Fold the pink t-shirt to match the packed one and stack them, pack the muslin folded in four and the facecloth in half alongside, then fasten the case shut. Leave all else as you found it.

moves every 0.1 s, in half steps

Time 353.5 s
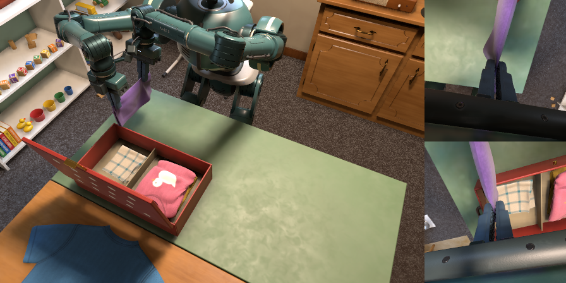C552 R421689429501600495588496453005e378656491 L438689460484596479412496547005e509635430

R484498469494500501500 L483498471495498506500
R482500465 L482500468497500507500
R479500463496500502500 L479500463497500507500
R478500460494500501500 L477500461497498507500
R478500457494498501500 L476500460495498509500
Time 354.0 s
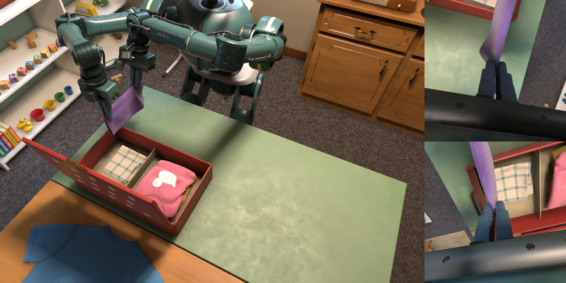C552 R415689419501600491588495453005e380656488 L432689451478594475412492546005e510637429

R477500456494498501500 L475500457495498509500e507502495
R478500454494500501500 L475500454497498507500e505504494
R477500456494500501500 L475498454497498507500e503506493
R477500456494500501500 L475500454495500509500e503508493
R477502456493500502500 L477500456495500509500e503510493
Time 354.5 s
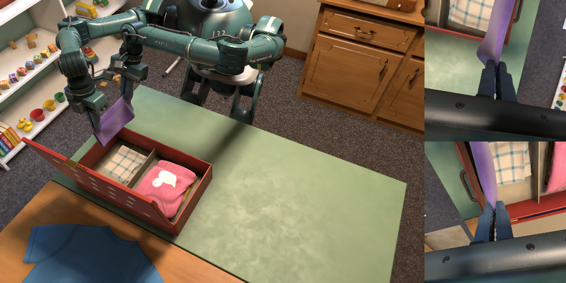C552 R409689407500599487588494454005e384656483 L426689439472591471412487546005e511639427

R478502454 L478502457498498506500e499512494
R480504458496500502500 L478504460499498504500e498510496
R480506461496500502500 L479506463498500506500
R482506465496500502500 L479504465498500506500
R483506466496500502500 L482506468497498503500
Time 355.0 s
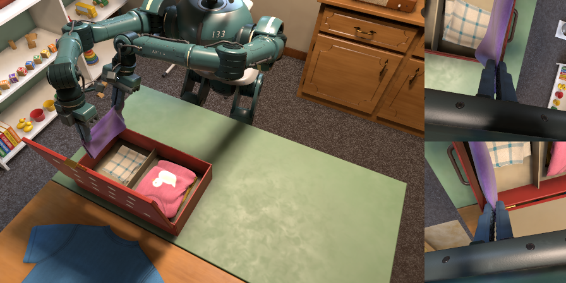C552 R404690396498599483589494454005e389656477 L420690428468590470412484545005e510642425

R485506470496500502500 L484506472497498503500
R487504474 L486506473
R488504477497500500500 L489504478499500504500
R491504480497500500500 L491504480
R491504483 L491504483
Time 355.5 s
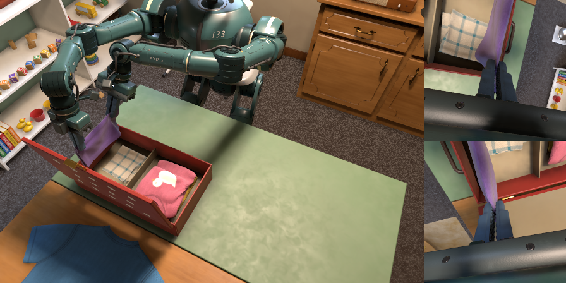C552 R400692390498598481589493454005e393657473 L417691422466589468412483545005e509644425

R493504484497500500500 L491502485499500502500
R494504485 L493502487497500503500
R494502488499500502500 L494502488
hold
R500500497
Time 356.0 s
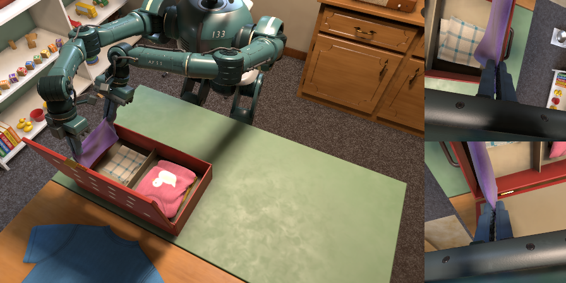C552 R399692387497598480589494454005e396657471 L415692419465588467412482545005e508646425

hold
hold
hold
hold
R499504502 L499504502
R497508500 L497508500
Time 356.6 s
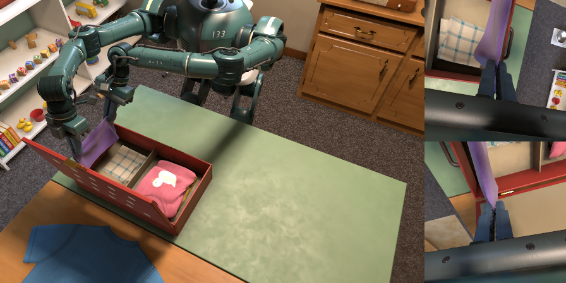C552 R399693387497598480589494454005e396657471 L415692419465588467412482545005e508646425

R497510500 L496510502
R497510500 L497510500
R496510502 L499510502
R496510502 L497510503
R497512500 L496512502
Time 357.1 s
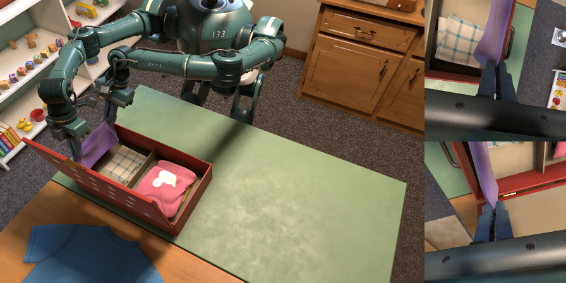C552 R398695388497598481589494454005e395658471 L415695419465588467412482545005e508647425

R497514500 L496512502
R497516500 L497514500501500498500
R499516502 L499516502e496502502
R499518502 L499518502e497502500
R497520500 L499518502e498506499
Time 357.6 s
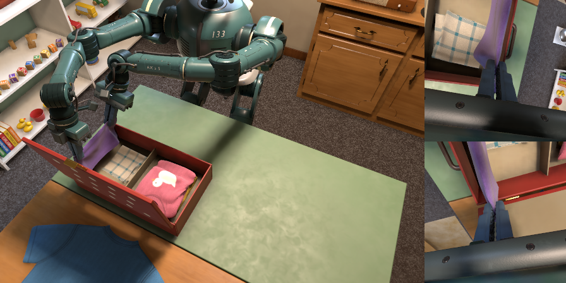C552 R397700388497598480589494454005e393660472 L414699420466588468412483545005e506649425

R497522500 L497522500e496510499
R500522500500500503500 L497522500
R500522500 L500522500501500498500
R500524500 L502524501
R497528500 L500528500
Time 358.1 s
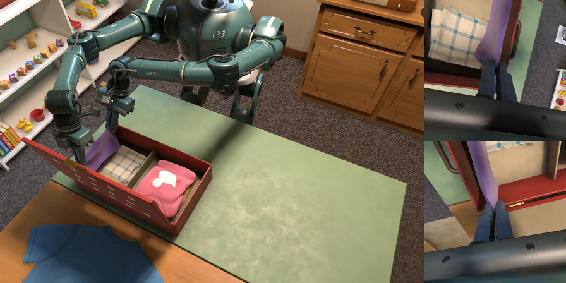C552 R397706388495598481589495454005e392663472 L414705420467589468412483545005e505651424

R498528499 L500528500
R504528498 L503528500
R508530496 L508528496
R513526493 L513526493
R519520489 L516520490501500498500
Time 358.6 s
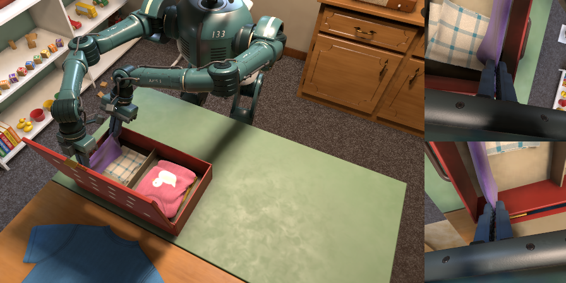C552 R399713387496598481589495454005e392667472 L415713419467589468412483545005e506655423

R523516488500500503500 L522514489503500500500
R527512486 L526512487503500500500
R527512486502500501500 L527512486e524498486
R526514487502500501500 L526514487501500498500e522496489
R523516488500500503500 L524514489
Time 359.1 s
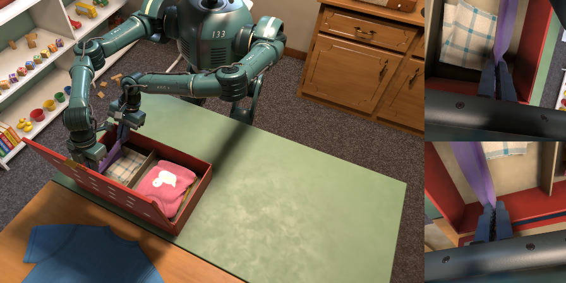C552 R405717384494598482589497454005e397668468 L421716416467590469412483545005e512656419

R523516488 L522516489
R522516489 L519516489
R519516492502500501500 L519516489
R516516493 L517516491
R516516493 L516516493501500498500
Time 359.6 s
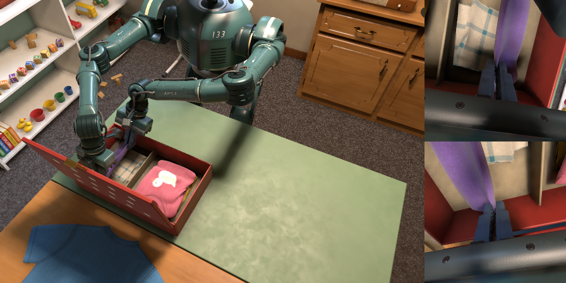C552 R411721381492598483589499454005e402670465 L427721413468590470412483545005e517657416

R513516493 L513514493
R512514492 L513514493
R511512493 L512512494501500498500
R509512495 L512512494
R509512495 L509510495
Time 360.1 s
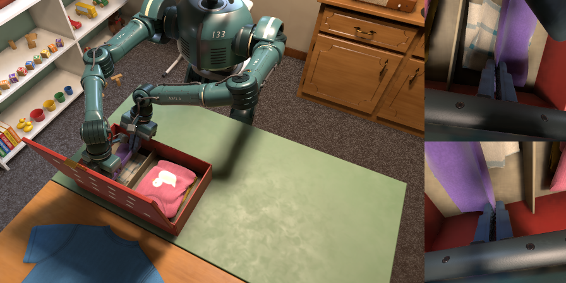C552 R414725379492598482589499454005e405672463 L430724411469590471412484545005e520659415

R509512495 L508510496
R508510496 L508508496500500497500
R505508497 L508508496
R505506497 L505506497
R507506498 L505506497498500499500
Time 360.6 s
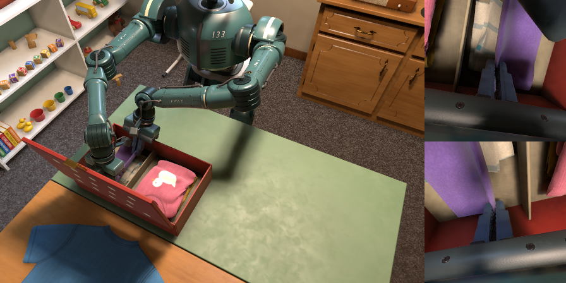C552 R416728378492598483589499454005e407673462 L432727410470591471412485545005e521660414

R505506497 L505506497
R505506497 L505504497
L504502498
hold
hold
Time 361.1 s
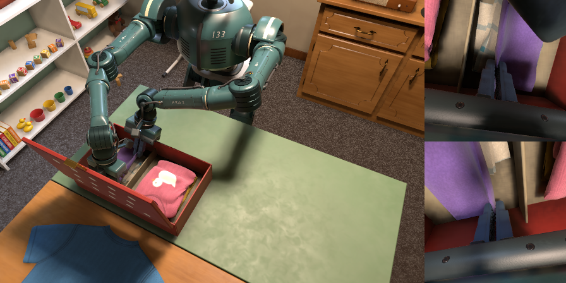C552 R417729378492598482589499454005e408674461 L433728409471591470412486545005e521660414

R500500500
R500500500500500500510 L500500500500500500510
R501500498500500500503 L503500500500500500503
R504500498 L504502498
R504502498
